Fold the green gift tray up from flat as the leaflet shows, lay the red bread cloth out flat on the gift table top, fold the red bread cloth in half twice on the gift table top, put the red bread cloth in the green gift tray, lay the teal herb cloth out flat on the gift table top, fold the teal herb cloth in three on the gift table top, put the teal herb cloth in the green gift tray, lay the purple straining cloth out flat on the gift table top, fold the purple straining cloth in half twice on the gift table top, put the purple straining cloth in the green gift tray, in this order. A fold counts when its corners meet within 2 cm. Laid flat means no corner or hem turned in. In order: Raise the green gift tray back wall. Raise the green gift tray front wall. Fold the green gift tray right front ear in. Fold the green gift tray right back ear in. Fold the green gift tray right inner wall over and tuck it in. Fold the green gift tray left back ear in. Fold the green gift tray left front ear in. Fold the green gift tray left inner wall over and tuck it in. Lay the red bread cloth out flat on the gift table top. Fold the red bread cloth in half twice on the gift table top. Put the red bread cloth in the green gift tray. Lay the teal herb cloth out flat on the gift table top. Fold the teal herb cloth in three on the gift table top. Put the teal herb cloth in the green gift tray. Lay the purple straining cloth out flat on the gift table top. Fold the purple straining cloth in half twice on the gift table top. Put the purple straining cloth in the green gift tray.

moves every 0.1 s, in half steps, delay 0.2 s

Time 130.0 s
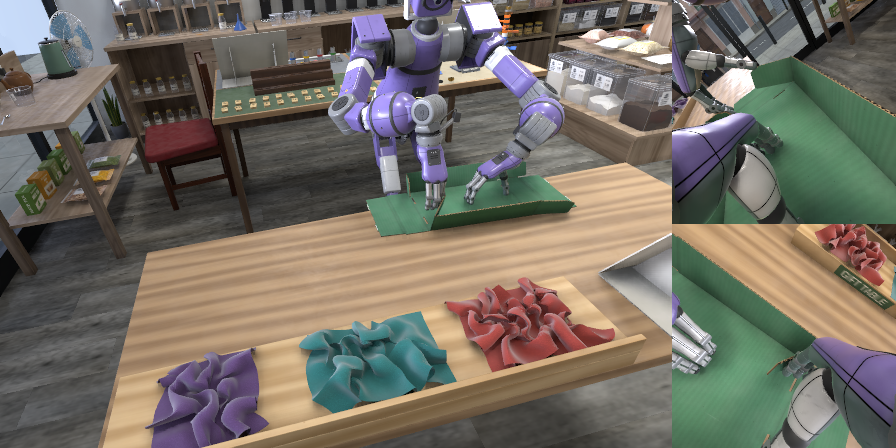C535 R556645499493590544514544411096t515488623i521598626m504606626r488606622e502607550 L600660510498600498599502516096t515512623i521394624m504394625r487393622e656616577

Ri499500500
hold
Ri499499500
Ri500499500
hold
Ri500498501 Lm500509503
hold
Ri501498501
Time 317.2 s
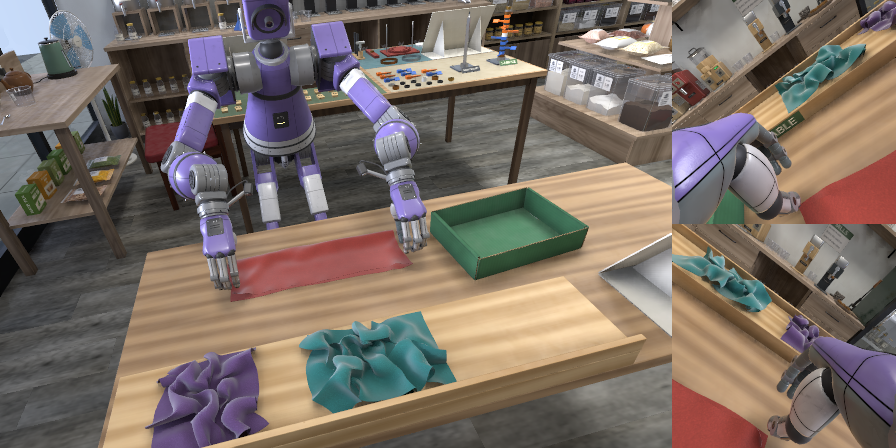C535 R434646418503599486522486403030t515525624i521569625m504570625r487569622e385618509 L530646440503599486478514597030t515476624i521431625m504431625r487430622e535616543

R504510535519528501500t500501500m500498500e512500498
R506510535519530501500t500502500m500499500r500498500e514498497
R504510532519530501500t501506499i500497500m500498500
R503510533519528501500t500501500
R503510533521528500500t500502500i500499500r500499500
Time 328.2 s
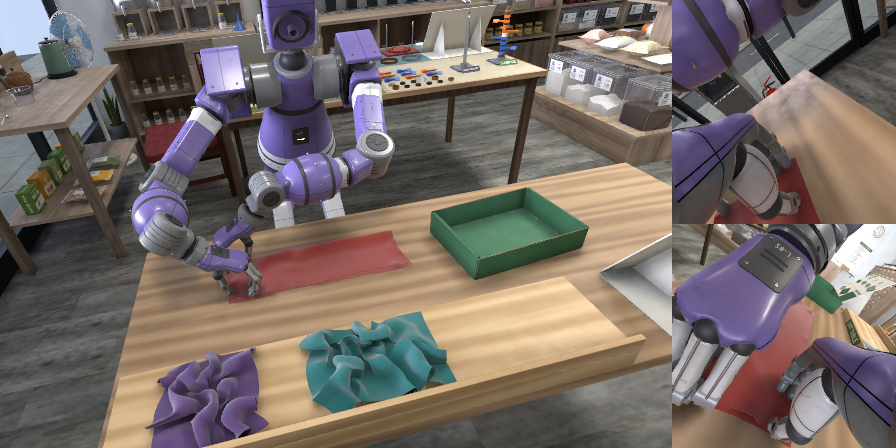C535 R433660425505600501598495521031t514524624i521570625m504570625r487570622e380620482 L426660449499600499597502522030t515476624i521431625m504430625r487429622e516612488

Rt501505499i500497499m500498499r500496500 Lt502480494i499510497m500505498
R500504500t501512498i500494499m500496499r500497500 Lt501485496r500502500
Rt502515496i500492498m500496498 Lt501494499i500504500m500503500r500502500
Rt501511497m500497499r500497500 Lt500503502i500500501r500503500
Rt500503500i500497500m500498500r500497500 Lt499506502i500499501r500503500
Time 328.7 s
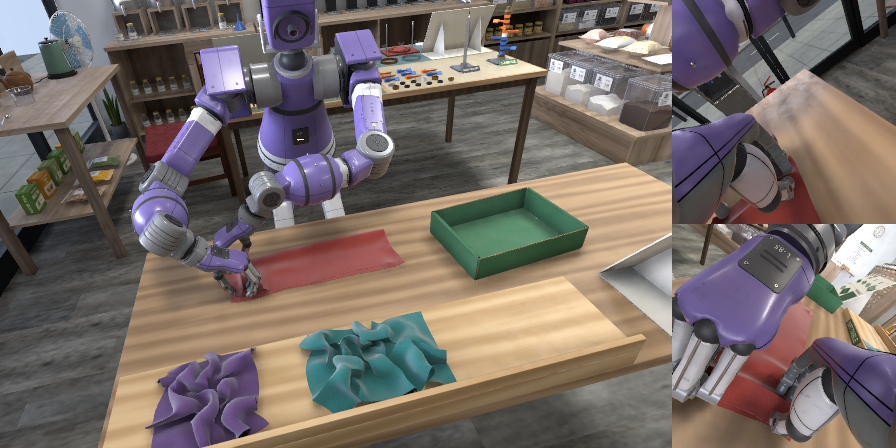C535 R433660425505600501598495521022t515529623i521565625m504566625r487565622e380620482 L426661449499600499597501522006t516459620i520440623m504435623r487435622e516612488

Rt499497502i500501501 Lt499505502i500499501r500503500
Rr500498500 Lt499505502i500498501m500500501r500501500
Ri500500501m500498501r500497500 Lt499508502i501496501r500497500
Ri500499500 Lt500502501i500498501r500501500
Rt500500501i500498500m500498500 Lt500495499i500502500m500501500
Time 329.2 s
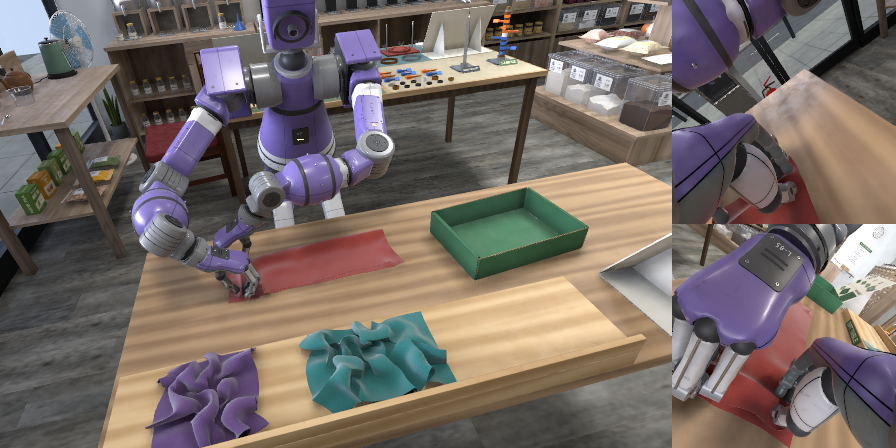C535 R433660425505600501598495521010t516537622i521561624m504563624r487561622e381620482 L426660449499600499597502522011t516464622i520439624m504436624r487439622e516612488

Rt500506499i500495499m500497499r500498500 Lt501487496i500507498m500503499
Rt501508498i500494499m500496499 Lt502484495i500509497m500504499
Rt501512495i499492497m500495498r500498500 Lt502487496i500508498m500504499r500502500
Rt501511496i499493498m500495499r500497500
Rt501510496i499493497 Li499507498m500502499r500502500
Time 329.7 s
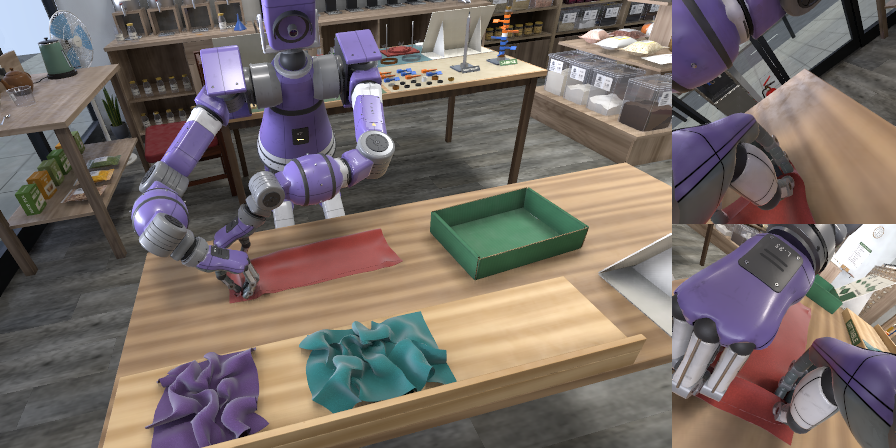C535 R433660425505600501598495521001t516542622i521556624m504558624r487557622e381620482 L426661449499600499597501522001t516456621i521442624m504440624r487440622e516612488

Ri500493498 Lt501491497i499508498m500503500r500502500
Rt501511496i500492498m500496499r500499500
Li500509497r500502500
Ri500492497r500498500 Lt501489496i500510497m500503499r500502500
Rt501512496i500491497m501495499 Lm500503499
Rt501513495
Li499511496m500503499r500501500
Ri499490497m500495498r500499500 Lt501488495m500504499r500502500
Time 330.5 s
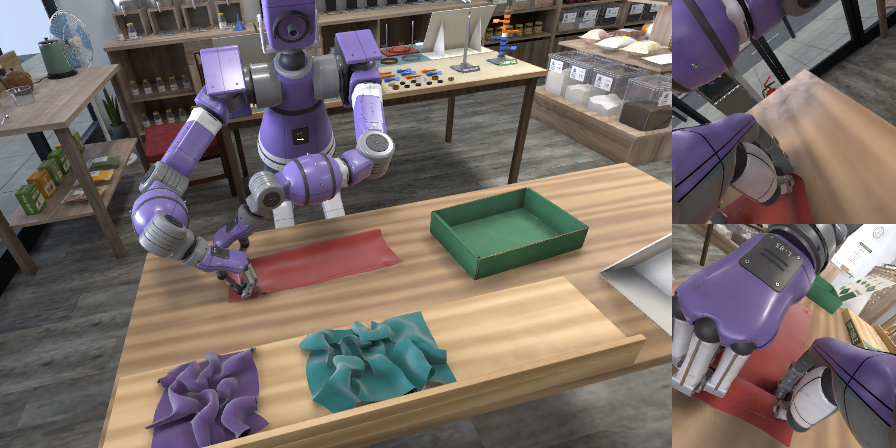C535 R433660425505600501598495521000t516542622i521556625m504556625r487553622e381620482 L426660449498600499597502522000t516456622i521442625m504442624r487445622e516612488

Rt501514495
Ri499490496r500498500
Rm500495498
Rt501515494i499489496m501494498
R500500500 L502498499
R503492501499500503500 L503490501501500497500e499484494
R503484501r500499500 L503482501501500495500e499472489
R504480500 L503478501500500493500e497466486
R508478502501500502500 L505478501501500495500e503474489
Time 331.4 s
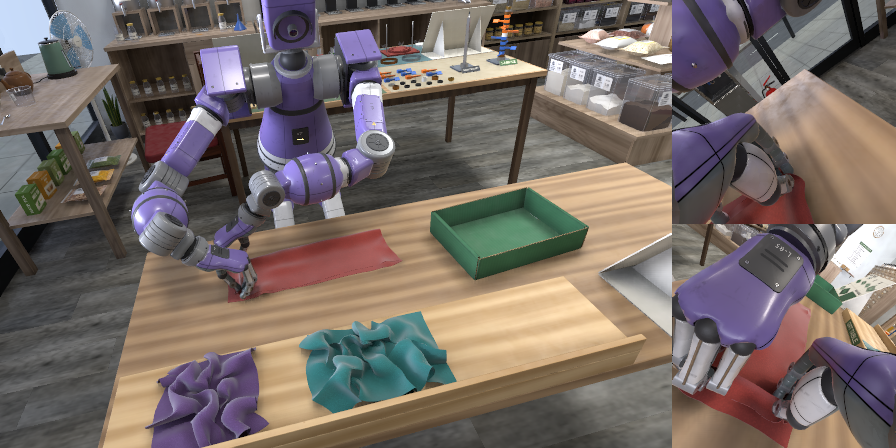C535 R433660425505600501598495521000t517542623i522555625m504554625r487550622e380620482 L426660449499600500597501522000t516456622i520442625m504443624r487447622e516611487

R514474504499500503500 L513476502e514476492
R518474503 L518476503e522478494
R520474502499500503500 L518474503499500503500e526482497
R515478503 L515480503
R508490502
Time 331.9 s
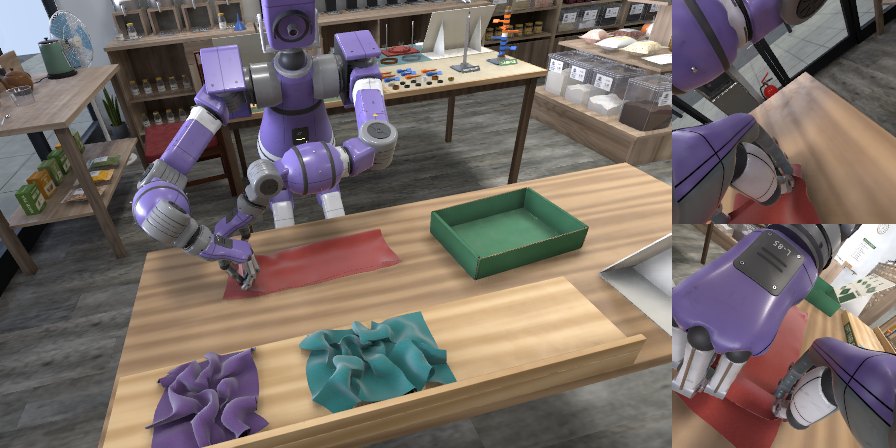C535 R436653426503600500598497521000t517542623i522555625m505554625r487550622e381618481 L429653450503600500597497522000t516456622i520442625m504443624r487447622e518603485

hold
L500500500
hold
hold
Li500511496
hold
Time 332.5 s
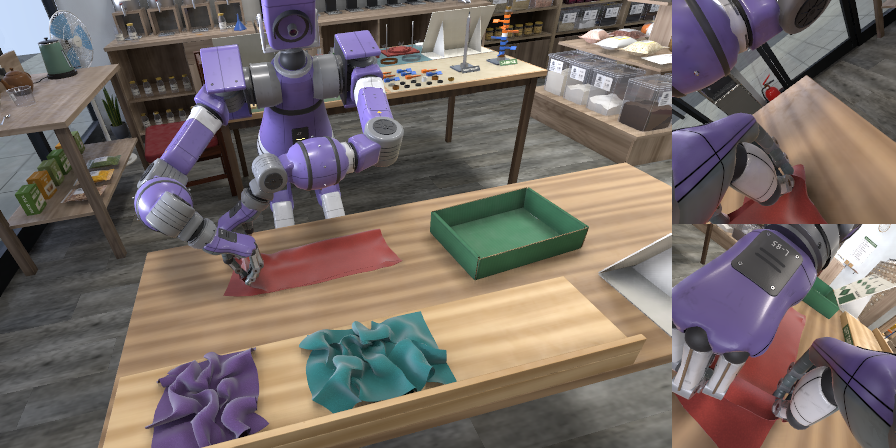C535 R438651426502600500598498521000t517542623i522555625m505554625r487550622e381617480 L431651450502600500597498522000t516456622i520442625m504443624r487447622e521602485

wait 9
R493510500 L495510499
R486520496501500497500 L486520496501500497500
R484524496 L482524497
R484522496 L482522497
R487518498 L489518497
R490518499 L490516499i499511496
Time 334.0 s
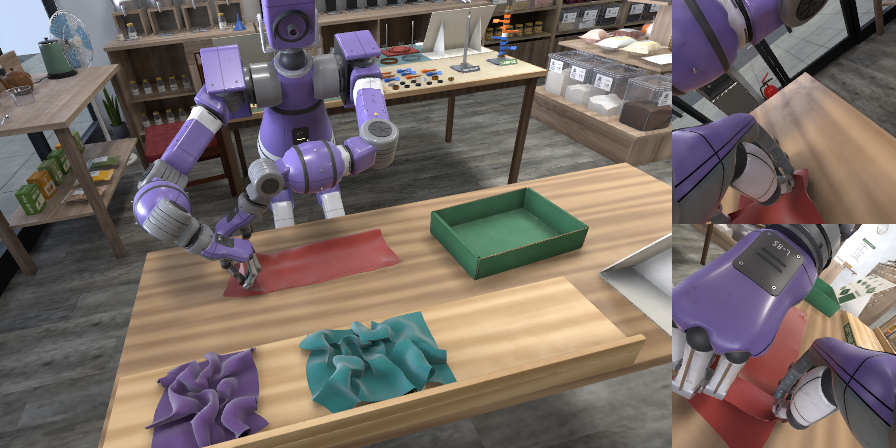C535 R436654425503600501598497522000t517542623i522555625m505554625r487550622e381618481 L429654450503600501597497522000t516456622i521442625m504443624r487447622e518603485

R490516499 L492516498
R492514498 L492516498
R495508499t500510496i499492497m500497498r500503500 Lt501493497i499508497m500502499r500499500
R497504499t499499500i499499499m500502500r500507500 Lt500503501i500502499m500499500r500495500
Rt498492501i499504500m500506500r500511500 Lt499510502i500498500m500497501r500493500
